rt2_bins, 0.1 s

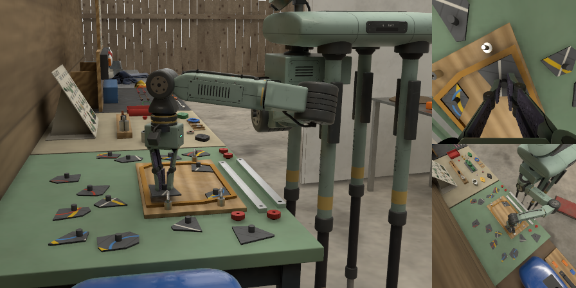R 581 250 55, 0 0 -100, 90 -43 0, 12. Base. Camera 691 1445 428, -19 -96 -22, -98 20 0

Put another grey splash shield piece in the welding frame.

0 127 128 125 128 128 126 255 128 128 128
